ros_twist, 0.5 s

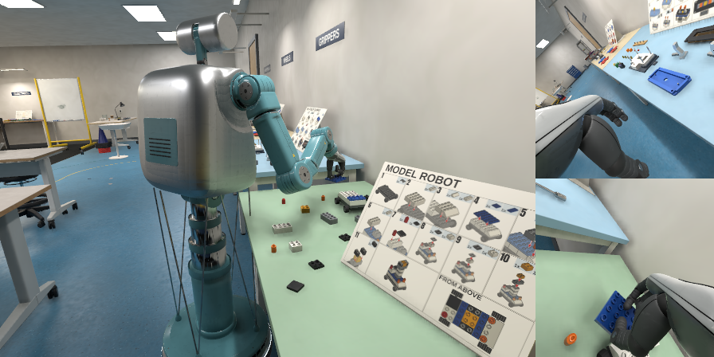R 451 -336 97, 1 1 -100, 96 -28 1, 8, tips 18 31 107, 18 62 108, 7 45 63. L 410 350 209, 0 1 -100, -78 -63 -1, 75, tips 15 -2 124, 23 -92 125, 6 -92 125. Base. Camera -719 -876 458, 76 59 -27, 60 -80 -4

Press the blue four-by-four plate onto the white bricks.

right_twist: {linear: {x: -0.072, y: -0.137, z: -0.014}, angular: {x: 0.00, y: 0.02, z: -0.65}}
right_gripper: {position: 0.000}
right_thumb: {thumb_x: -0.002, thumb_y: -0.008, thumb_z: 0.002}
right_index: {index_x: -0.003, index_y: 0.006, index_z: 0.004}
right_middle: {middle_x: 0.000, middle_y: 0.000, middle_z: 0.002}
left_twist: {linear: {x: 0.000, y: 0.000, z: 0.000}, angular: {x: 0.00, y: 0.00, z: 0.00}}
left_gripper: {position: 0.075}
left_thumb: {thumb_x: 0.000, thumb_y: 0.000, thumb_z: 0.000}
left_index: {index_x: 0.000, index_y: 0.000, index_z: 0.000}
left_middle: {middle_x: 0.000, middle_y: 0.000, middle_z: 0.000}
cmd_vel: {linear: {x: 0.000, y: 0.000}, angular: {z: 0.000}}
